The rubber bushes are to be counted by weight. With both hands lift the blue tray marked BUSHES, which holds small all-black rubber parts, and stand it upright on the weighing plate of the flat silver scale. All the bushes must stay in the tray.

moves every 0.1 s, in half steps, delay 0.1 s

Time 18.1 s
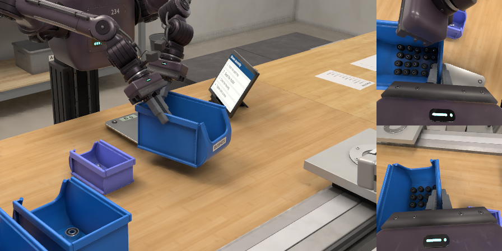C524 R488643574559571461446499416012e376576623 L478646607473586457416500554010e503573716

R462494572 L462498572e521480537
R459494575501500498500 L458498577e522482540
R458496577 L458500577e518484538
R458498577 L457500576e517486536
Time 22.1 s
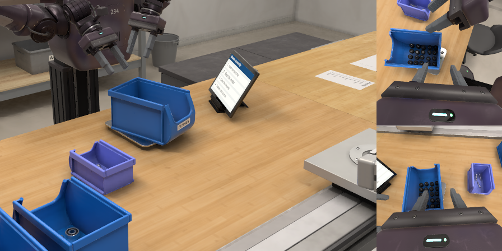C524 R451627625560571462446500416056e339579633 L462626658473587458416500554056e514559757

hold
R499498504
hold
L499498504
hold
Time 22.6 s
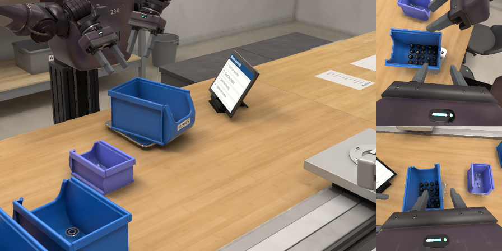C524 R451627625560571462446500416056e338579633 L462626658473587458416500554056e514559757

hold
hold
hold
hold
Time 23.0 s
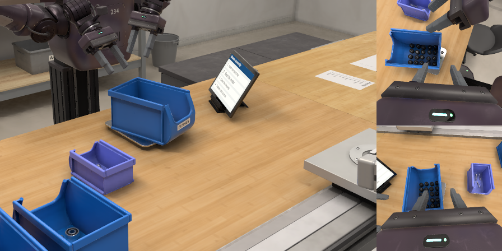C524 R451627625560571462446500416056e339579633 L462626658473587458416500554056e514559757

hold
hold
hold
hold
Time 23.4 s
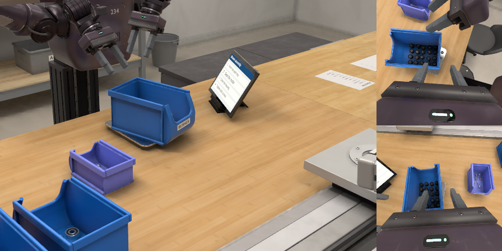C524 R451627625560571462446500416056e339579633 L461626658473587458416500554056e514559757

done
